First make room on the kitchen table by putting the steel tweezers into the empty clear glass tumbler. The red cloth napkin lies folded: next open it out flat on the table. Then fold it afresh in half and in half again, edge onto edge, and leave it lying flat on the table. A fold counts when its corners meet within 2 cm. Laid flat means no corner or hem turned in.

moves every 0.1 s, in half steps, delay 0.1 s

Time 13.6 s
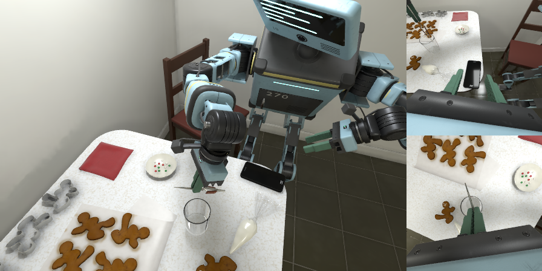C545 R498632334467593485461501592003e499597416 L585630376427564523545520587051e700609374

R490474462480454536500
R491478471477454533500e458492530
R494484476475456529500
R496490486479464521500
R498496493485474514500
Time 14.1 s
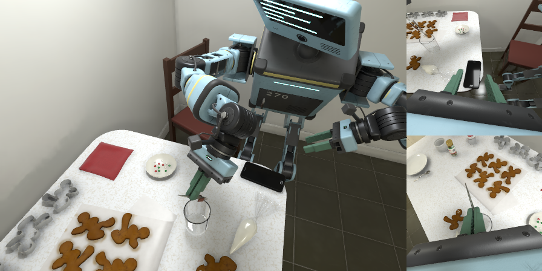C545 R496626325454573450427500568003e489596423 L585629376427564523545520587051e700609374

R498500496491488508500
R498500499496496502500
hold
R500500500
R500504500
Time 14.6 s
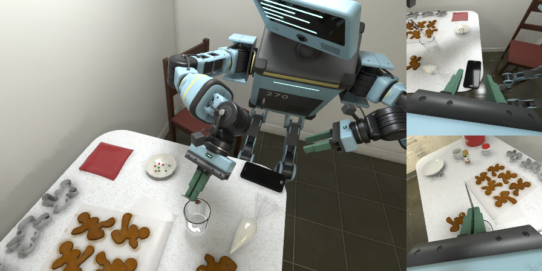C545 R495625325455568442421500561003e486597425 L585630376427564523545520587051e700609374

R498520499
R497540500
R497556500
R499562502
R500564500
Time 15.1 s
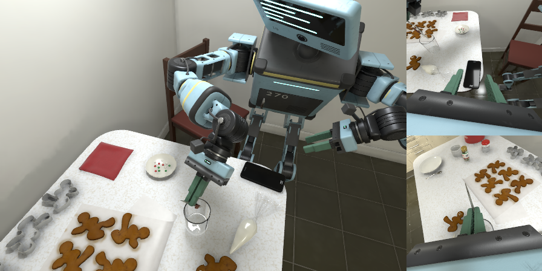C545 R495635325455568442421500561003e485603425 L585630376427564523545520587051e700609374

R500560500e497520500
R500548500
R502534501
R502530501
R500520500
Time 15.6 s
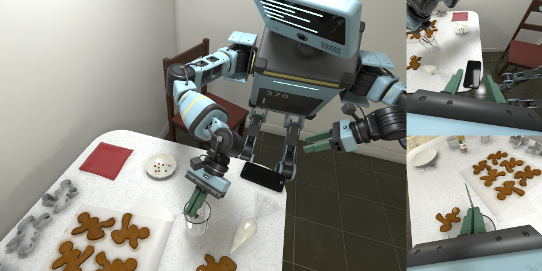C545 R495648325455568442421500561003e485608425 L585630376427564523545520587051e700608374

R500512500
hold
hold
hold
R500500500500500500531
hold
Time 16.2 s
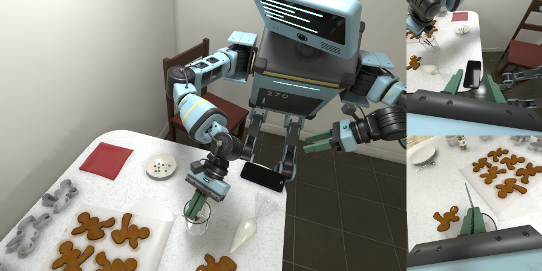C545 R495650325455568442421500561003e485608425 L585630376427564523545520587051e700608374

hold
hold
hold
hold
hold
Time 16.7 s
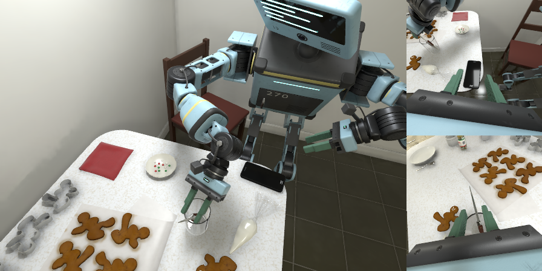C545 R495650325455568442421500561034e485608425 L585630376427564523545520587051e700608374

hold
R508480512500500500506
R519460527
R532452549504496498500
R538462567511488494500
R536506578518478489500
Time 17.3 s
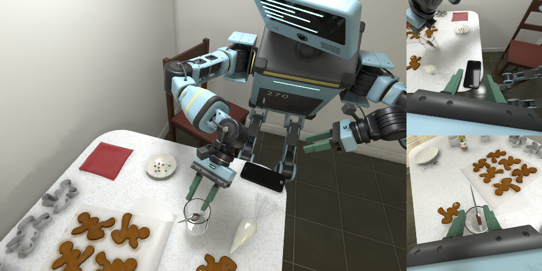C545 R501642334459571443419500558040e480604430 L585630376427564523545520587051e700608374

R529554580525470487500
R519592558527466487500e467530538
R509604529525468487500e480534523
R502604507519476490500e495540503
R498590493512484495500e502536494
